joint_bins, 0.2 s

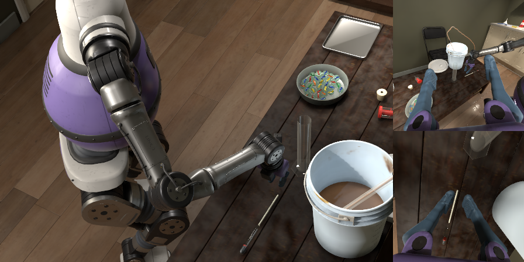R joints 13 48 -34 92 -127 67 -21, 442 -354 96, 16 15 -98, 69 -72 0, 19. L joints 39 39 -30 111 -75 54 -19, 487 78 511, 18 -97 -18, -91 -23 35, 100. Torso joints 155. Camera 88 -1483 1710, 8 65 -75, 96 -25 -11

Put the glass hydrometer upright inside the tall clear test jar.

144 110 112 103 113 144 129 56 128 128 128 128 128 128 128 255 128
